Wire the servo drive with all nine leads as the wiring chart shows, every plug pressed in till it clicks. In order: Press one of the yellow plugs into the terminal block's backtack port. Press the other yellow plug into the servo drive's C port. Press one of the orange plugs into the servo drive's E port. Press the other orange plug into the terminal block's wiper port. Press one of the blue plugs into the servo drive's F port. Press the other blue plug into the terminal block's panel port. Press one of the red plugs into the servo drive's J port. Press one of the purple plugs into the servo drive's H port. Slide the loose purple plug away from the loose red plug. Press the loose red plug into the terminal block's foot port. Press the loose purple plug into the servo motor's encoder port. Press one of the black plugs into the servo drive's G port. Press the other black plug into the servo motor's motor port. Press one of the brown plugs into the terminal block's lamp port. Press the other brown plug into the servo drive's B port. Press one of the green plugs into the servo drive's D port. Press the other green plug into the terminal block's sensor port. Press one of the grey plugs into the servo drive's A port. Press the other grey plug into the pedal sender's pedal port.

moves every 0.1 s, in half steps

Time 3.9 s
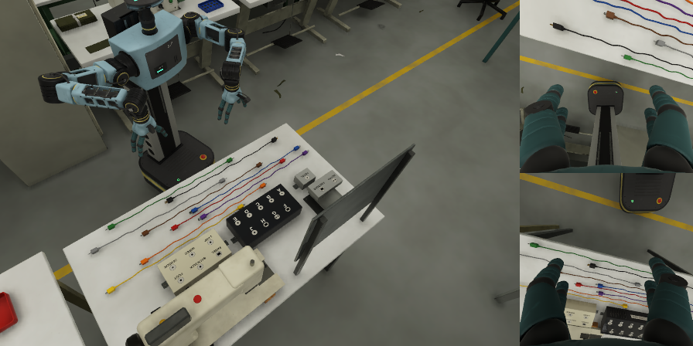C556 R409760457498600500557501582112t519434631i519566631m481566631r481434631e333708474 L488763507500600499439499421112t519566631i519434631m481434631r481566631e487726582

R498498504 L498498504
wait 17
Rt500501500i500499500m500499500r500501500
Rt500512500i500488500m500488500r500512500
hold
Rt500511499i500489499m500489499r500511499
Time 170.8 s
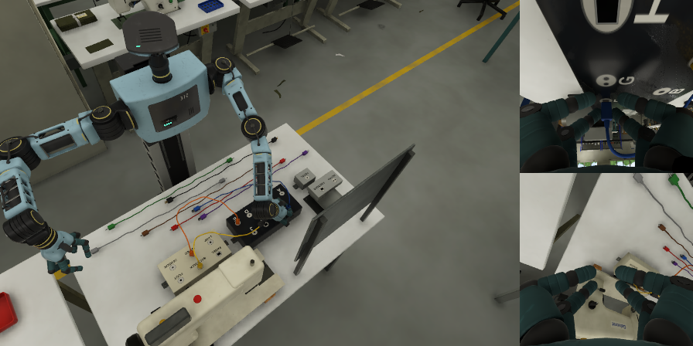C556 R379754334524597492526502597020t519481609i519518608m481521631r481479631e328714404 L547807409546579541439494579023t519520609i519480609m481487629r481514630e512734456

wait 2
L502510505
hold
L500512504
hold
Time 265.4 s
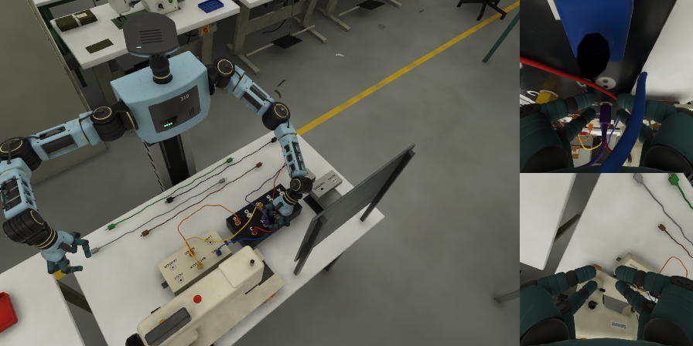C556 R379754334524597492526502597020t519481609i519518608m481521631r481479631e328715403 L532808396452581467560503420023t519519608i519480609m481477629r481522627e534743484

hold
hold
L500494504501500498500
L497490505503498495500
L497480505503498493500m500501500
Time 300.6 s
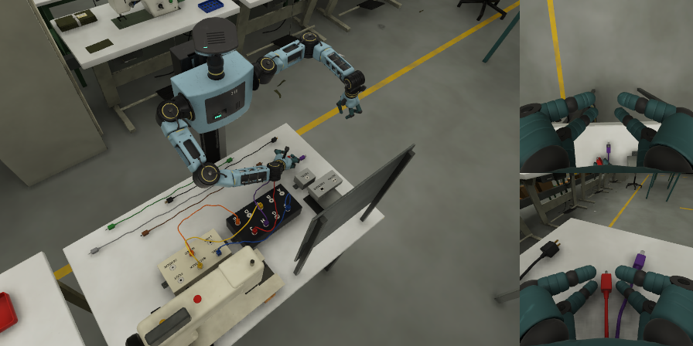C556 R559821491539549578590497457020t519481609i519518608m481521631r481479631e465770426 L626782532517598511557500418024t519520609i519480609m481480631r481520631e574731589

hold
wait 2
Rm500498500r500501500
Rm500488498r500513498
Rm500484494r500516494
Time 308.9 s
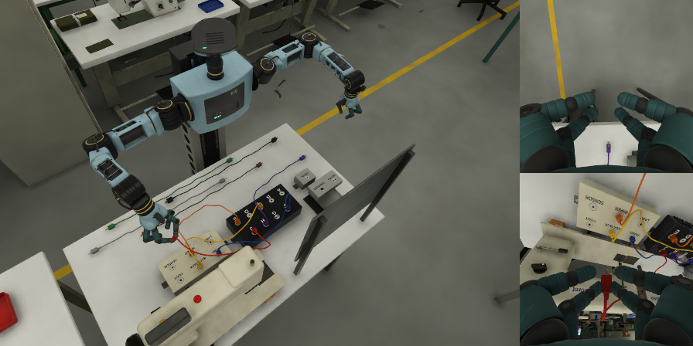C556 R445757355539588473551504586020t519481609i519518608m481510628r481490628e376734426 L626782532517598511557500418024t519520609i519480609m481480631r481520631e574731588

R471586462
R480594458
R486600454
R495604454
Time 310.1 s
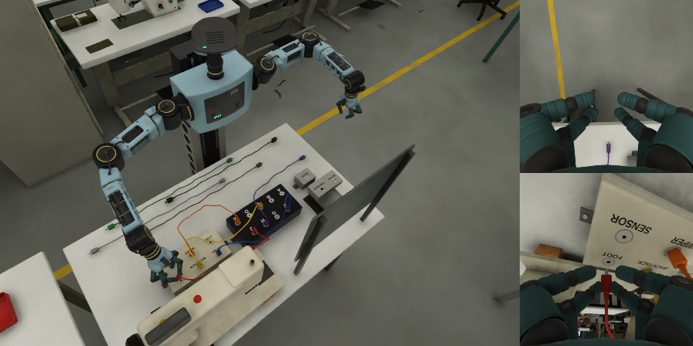C556 R444804338539588472551505586020t519481609i519518608m481510628r481490628e385737418 L626782532517598511557500418024t519520609i519480609m481480631r481520631e574730589

hold
hold
hold
hold
hold
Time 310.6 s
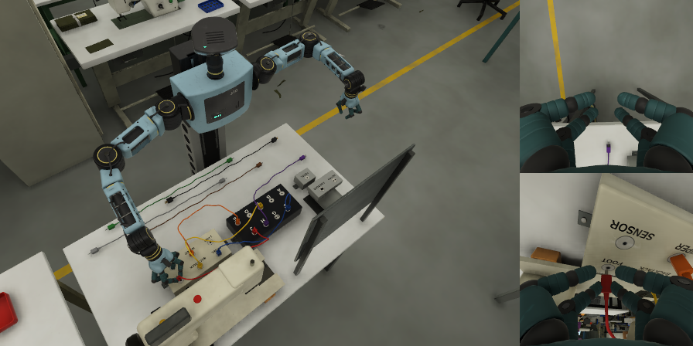C556 R444806338539588472551505586020t519481609i519518608m481510628r481490628e385738418 L626782532517598511557500418024t519520609i519480609m481480631r481520631e574730589

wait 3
R501498503
hold
R501498503
hold
hold
R504502500
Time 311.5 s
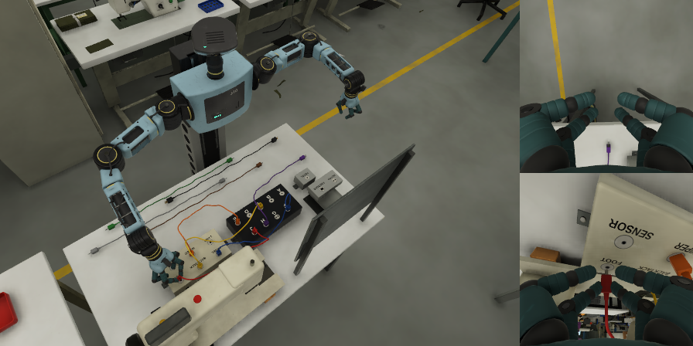C556 R445806338539588472551505586020t519481609i519518608m481510628r481490628e385738418 L626782532517598511557500418024t519520609i519480609m481480631r481520631e574730589

R508506497
R512508497
R512508497
hold
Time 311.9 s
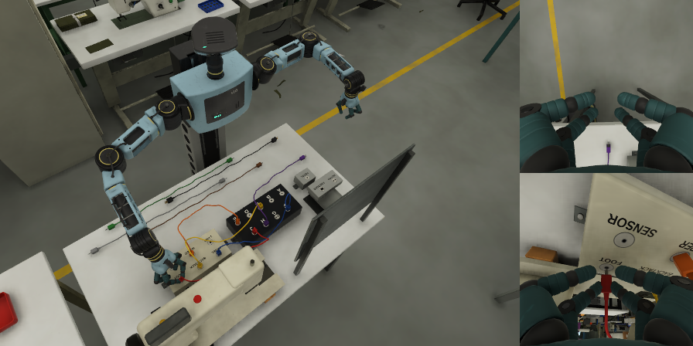C556 R447807337539588472551505586020t519481609i519518608m481510628r481490628e387738417 L626782532517598511557500418024t519520609i519480609m481480631r481520631e574730589

hold
hold
R499500502
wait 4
R497498501
R495500502
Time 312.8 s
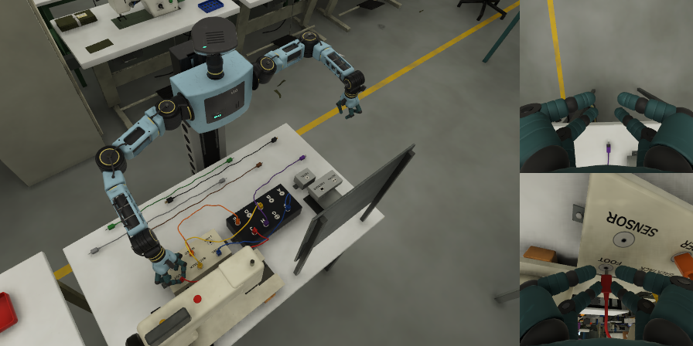C556 R447808337539588472551505586020t519481609i519518608m481510628r481490628e387738417 L626782532517598511557500418024t519520609i519480609m481480631r481520631e574730589

hold
R496502503
hold
R499502502
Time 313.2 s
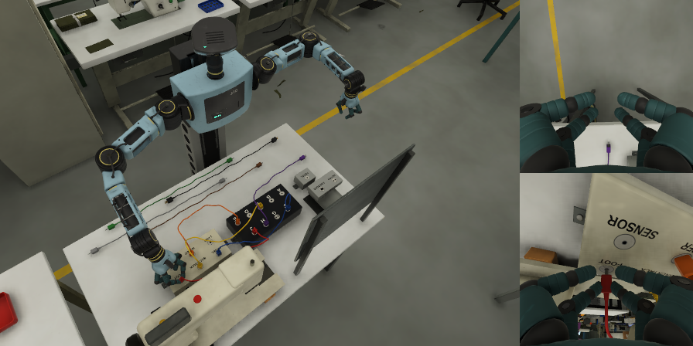C556 R447808337539588472551505586020t519481609i519518608m481510628r481490628e387738417 L626782532517598511557500418024t519520609i519480609m481480631r481520631e574730589

hold
R499502502
hold
hold
R496502503
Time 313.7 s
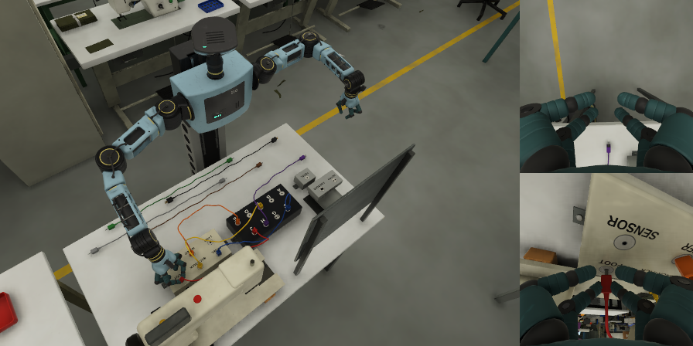C556 R447809337539588472551505586020t519481609i519518608m481510628r481490628e387738417 L626782532517598511557500418024t519520609i519480609m481480631r481520631e574730589

hold
R494500504
R494500504
R493500506
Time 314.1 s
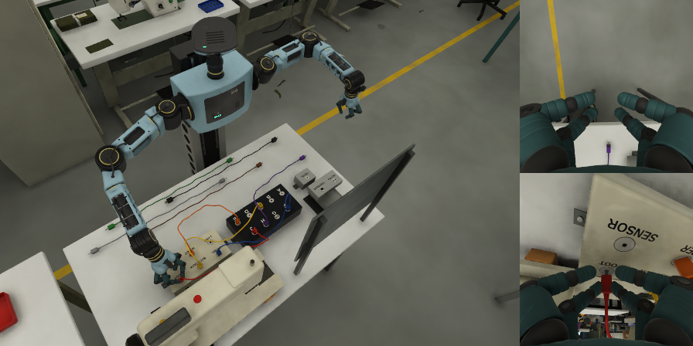C556 R446809337539588472551505586020t519481609i519518608m481510628r481490628e386738417 L626782532517598511557500418024t519520609i519480609m481480631r481520631e574730589

R493500506
hold
R494502504
hold
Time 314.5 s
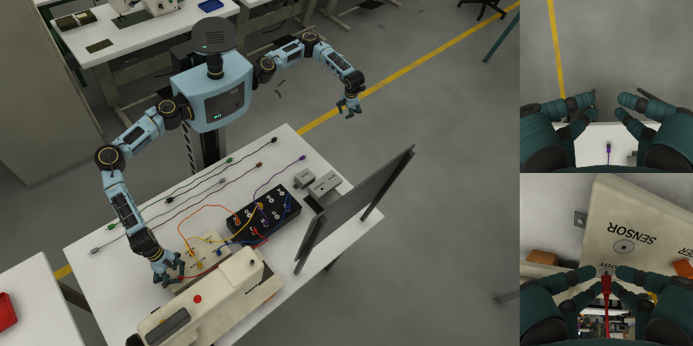C556 R445809338539588472551505586020t519481609i519518608m481510628r481490628e386738418 L626782532517598511557500418024t519520609i519480609m481480631r481520631e574730589

R495500502
hold
R497500501
hold
hold
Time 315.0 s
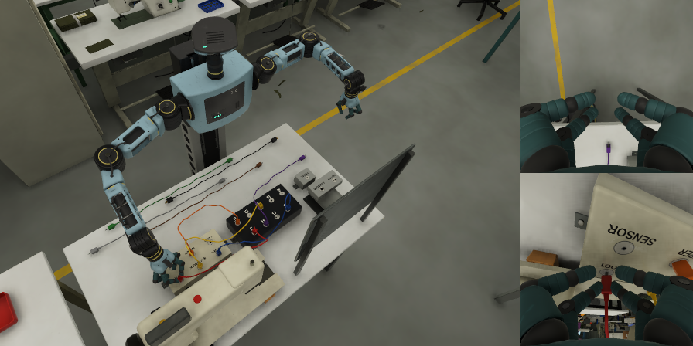C556 R445809338539588472551505586020t519481609i519518608m481510628r481490628e386738418 L626782532517598511557500418024t519520609i519480609m481480631r481520631e574730588

hold
R499504502
R497508501
R496510503
R496510503
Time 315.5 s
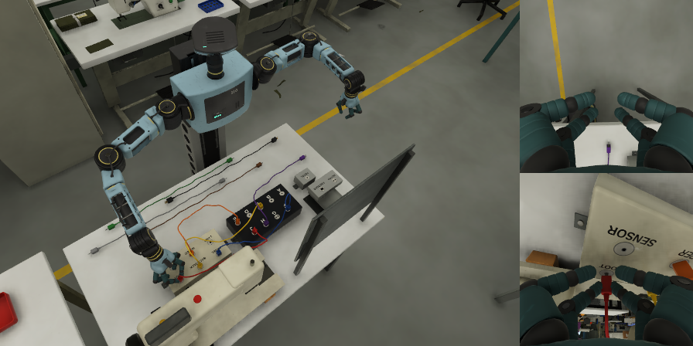C556 R445809338539587472551505586020t519481609i519518608m481510628r481490628e386738418 L626782532517598511557500418024t519520609i519480609m481480631r481520631e574730588

R497510501
R500510500
R500512500
hold
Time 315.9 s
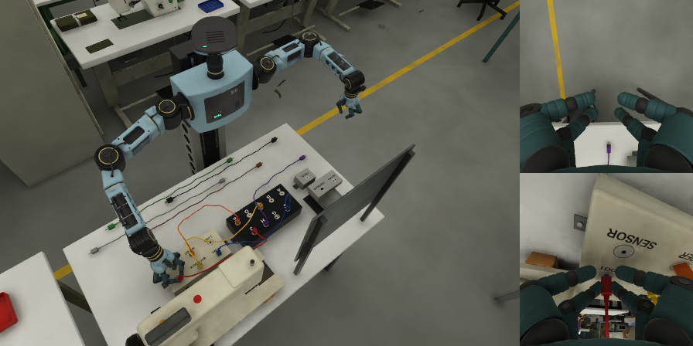C556 R445810338539587471551505586020t519481609i519518608m481510628r481490628e386739418 L626782532517598511557500418024t519520609i519480609m481480631r481520631e574730588

R498512499
R498512499
R500512500
R500508500
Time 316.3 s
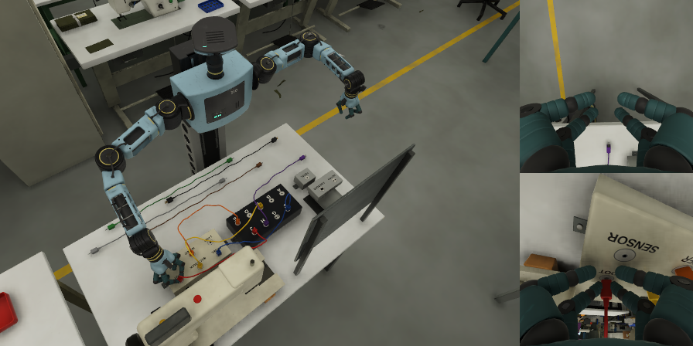C556 R445811338539588472551505586020t519481609i519518608m481510628r481490628e386739417 L626782532517598511557500418024t519520609i519480609m481480631r481520631e574730588

R499506502
R499508502
R499510502
R500510500
